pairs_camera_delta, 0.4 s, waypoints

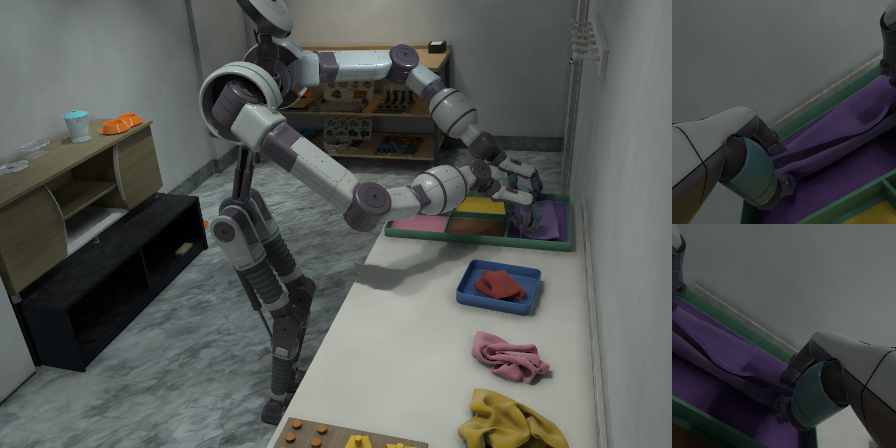R 630 10 2039, 30 88 36, 90 -14 -41, 2, tips 24 51 152, 30 74 154, 6 73 154. L 698 -93 2231, 30 88 36, -90 14 40, 6, tips 24 -48 152, 31 -74 154, 6 -74 153. Base. Camera 1024, -7 -89 -45

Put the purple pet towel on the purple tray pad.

R: position x=-2 y=+3 z=+2 grip=+10 thumb thumb_x=-2 thumb_y=-13 thumb_z=+2 index index_x=+0 index_y=+4 index_z=+1 middle middle_x=+1 middle_y=+6 middle_z=+1 | L: position x=-2 y=+4 z=+3 grip=+10 thumb thumb_x=-2 thumb_y=+12 thumb_z=+1 index index_x=-1 index_y=-6 index_z=+0 middle middle_x=+0 middle_y=-7 middle_z=+1 | base forward=+0 left=+0 turn_left=+0.0
